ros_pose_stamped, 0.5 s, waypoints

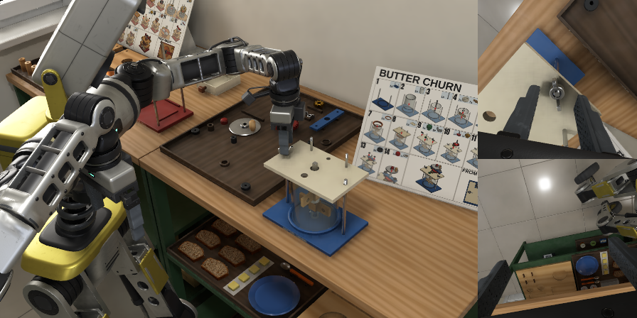R 250 -198 331, 0 0 -100, -91 41 0, 110. L 408 282 196, 0 1 -100, -10 99 1, 40. Base. Camera 756 -806 970, -33 75 -58, 93 35 -7
right_pose: {position: {x: 0.2497, y: -0.1982, z: 0.3313}, orientation: {x: 0.544, y: -0.839, z: 0.001, w: 0.002}}
right_gripper: {position: 0.1100}
left_pose: {position: {x: 0.4082, y: 0.2820, z: 0.1960}, orientation: {x: -0.051, y: 0.999, z: 0.003, w: 0.002}}
left_gripper: {position: 0.0400}
base: {forward: 0.0000, left: 0.0000, turn_left: 0.000}

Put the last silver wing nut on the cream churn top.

right_pose: {position: {x: 0.2495, y: -0.1984, z: 0.3316}, orientation: {x: 0.544, y: -0.839, z: 0.001, w: 0.001}}
left_pose: {position: {x: 0.4024, y: 0.3502, z: 0.2200}, orientation: {x: -0.131, y: 0.991, z: 0.002, w: 0.002}}
left_gripper: {position: 0.0397}
